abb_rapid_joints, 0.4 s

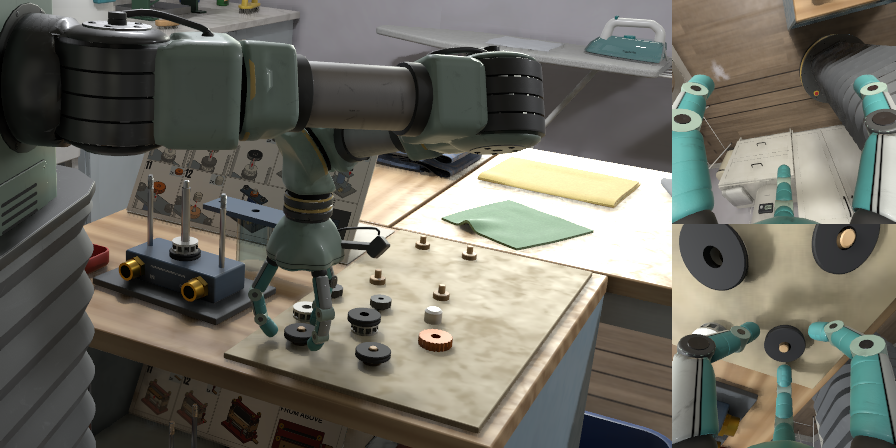R joints 88 65 -112 121 -128 82 57, 382 -331 889, 0 0 -100, -92 38 0, 57, tips 0 -37 147, 32 19 147, -31 19 147. L joints 113 59 -84 125 -113 131 -68, 360 275 1175, 0 0 -100, 0 -100 0, 142, tips 0 82 147, 71 -41 147, -71 -41 147. Torso joints 424. Base. Camera -762 -519 1429, 94 12 -33, 15 -99 7
T_ROB_R: MoveAbsJ [87.7,65.0,-112.4,120.9,-127.9,82.5,57.3], vmax, fine, tool0;
T_ROB_R: g_MoveTo 57.3;
T_ROB_R: Set_thumb [0.0,-36.6,147.0];
T_ROB_R: Set_index [31.8,18.6,146.8];
T_ROB_R: Set_middle [-31.4,18.6,146.9];
T_ROB_L: MoveAbsJ [112.6,59.1,-83.5,124.6,-112.9,131.0,-68.4], vmax, fine, tool0;
T_ROB_L: g_MoveTo 142.1;
T_ROB_L: Set_thumb [0.0,82.0,146.6];
T_ROB_L: Set_index [71.1,-41.0,146.5];
T_ROB_L: Set_middle [-71.1,-41.0,146.5];
Set_torso [423.7];
Set_base [0.0,0.0,0.0];

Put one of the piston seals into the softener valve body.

T_ROB_R: MoveAbsJ [87.3,64.9,-112.5,120.7,-128.2,82.0,57.7], vmax, fine, tool0;
T_ROB_R: g_MoveTo 47.8;
T_ROB_R: Set_thumb [0.0,-31.1,147.0];
T_ROB_R: Set_index [27.3,16.1,146.8];
T_ROB_R: Set_middle [-26.9,15.6,146.9];
T_ROB_L: MoveAbsJ [112.6,59.1,-83.5,124.6,-112.9,131.1,-68.4], vmax, fine, tool0;
Set_base [0.1,0.2,0.0];
